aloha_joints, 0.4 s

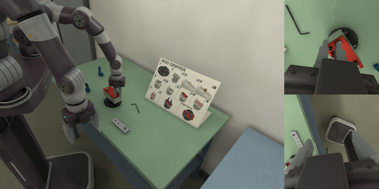R joints 31 13 20 124 0 23 26, 308 -339 1086, 0 0 -100, -84 -54 0, 94. L joints -13 50 34 70 0 25 -94, 481 89 906, 0 0 -100, -95 30 0, 19. Torso joints 855. Base. Camera 401 -806 1602, 20 76 -62, 97 -23 3
[-0.233, 0.880, 0.595, 1.226, -0.001, 0.438, -1.645, 0.20, 0.546, 0.230, 0.351, 2.166, 0.002, 0.396, 0.451, 1.00, 0.855, 0.000, 0.000, 0.000]

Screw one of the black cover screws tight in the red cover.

[-0.226, 0.912, 0.570, 1.189, 0.003, 0.476, -0.706, 0.13, 0.546, 0.230, 0.351, 2.166, 0.002, 0.396, 0.451, 1.00, 0.855, 0.000, 0.000, 0.000]
